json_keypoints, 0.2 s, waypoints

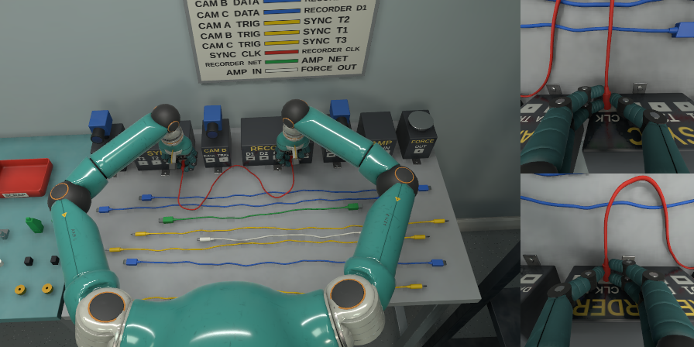R 616 -166 831, 14 1 -99, -6 100 0, 5, tips 0 -12 146, 12 10 146, -12 9 146. L 620 154 828, 12 -1 -99, 8 100 0, 5, tips 0 11 145, 12 -12 146, -12 -11 146. Base. Camera -201 -72 1913, 58 0 -81, -4 -100 -3
{"right": {"points": [598.5, -167.0, 949.5, 616.5, -178.0, 830.7, 615.1, -153.4, 830.7], "thumb": [0.0, -12.3, 145.6], "index": [11.5, 10.0, 145.9], "middle": [-11.5, 8.9, 146.3]}, "left": {"points": [605.3, 155.0, 946.9, 620.6, 166.8, 827.8, 618.6, 141.7, 827.8], "thumb": [0.0, 11.1, 144.8], "index": [11.5, -11.5, 146.5], "middle": [-11.5, -10.8, 146.3]}, "base": [0.0, 0.0, 0.000]}

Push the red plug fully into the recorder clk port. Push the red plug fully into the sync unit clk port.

{"right": {"points": [600.2, -167.4, 948.3, 617.8, -176.1, 829.5, 616.6, -156.2, 829.5], "thumb": [0.0, 7.2, 136.5], "index": [11.5, -8.5, 136.9], "middle": [-11.5, -4.8, 140.3]}, "left": {"points": [608.4, 156.3, 948.6, 626.2, 165.0, 829.8, 624.7, 145.1, 829.8], "thumb": [0.0, -9.2, 134.5], "index": [11.5, 4.1, 139.8], "middle": [-11.5, 4.9, 139.4]}, "base": [-0.1, 0.0, 0.000]}
